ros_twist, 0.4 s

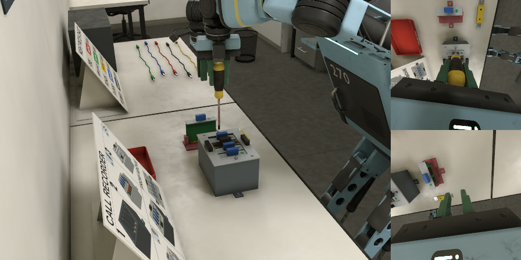R 464 -289 200, 0 0 -100, 1 -100 0, 24. L 477 -64 269, 0 0 -100, -97 24 0, 29. Base. Camera 794 965 702, -20 -85 -48, -97 25 -4

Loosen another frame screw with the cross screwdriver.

right_twist: {linear: {x: 0.000, y: 0.000, z: 0.000}, angular: {x: 0.00, y: 0.00, z: 0.00}}
right_gripper: {position: 0.024}
left_twist: {linear: {x: 0.001, y: -0.001, z: 0.046}, angular: {x: 0.00, y: 0.00, z: -1.11}}
left_gripper: {position: 0.000}
cmd_vel: {linear: {x: 0.000, y: 0.000}, angular: {z: 0.000}}
